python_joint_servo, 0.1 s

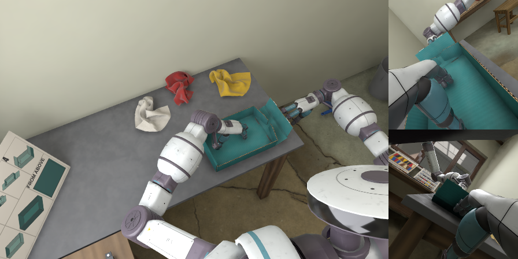R joints 63 37 -29 60 124 -93 -98, 709 -260 729, -8 67 -74, -10 74 67, 119, tips 21 -13 152, 30 128 154, 6 130 155. L joints 73 37 -54 101 77 -67 -36, 673 38 762, 1 -3 -100, -13 99 -3, 110, tips 21 8 154, 30 -123 155, 6 -123 155. Torso joints 404. Base. Camera 47 354 2007, 51 -12 -85, -29 -96 -4
right.servo_j([1.105, 0.638, -0.506, 1.052, 2.157, -1.624, -1.710])
right.gripper.move(0.119)
right.move_thumb(0.021, -0.013, 0.152)
right.move_index(0.030, 0.128, 0.154)
right.move_middle(0.006, 0.130, 0.155)
left.servo_j([1.281, 0.643, -0.946, 1.756, 1.345, -1.167, -0.629])
left.gripper.move(0.110)
left.move_thumb(0.021, 0.008, 0.154)
left.move_index(0.030, -0.123, 0.155)
left.move_middle(0.006, -0.123, 0.155)
torso.move(0.404)
base.move(0.000, 0.000, 0.000)

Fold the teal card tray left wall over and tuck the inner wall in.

right.servo_j([1.114, 0.636, -0.511, 1.045, 2.152, -1.631, -1.707])
right.gripper.move(0.106)
right.move_thumb(0.022, -0.004, 0.153)
right.move_index(0.030, 0.118, 0.154)
right.move_middle(0.006, 0.121, 0.155)
left.servo_j([1.285, 0.630, -0.965, 1.735, 1.329, -1.182, -0.621])
left.gripper.move(0.112)
left.move_thumb(0.022, 0.005, 0.154)
left.move_middle(0.004, -0.132, 0.155)
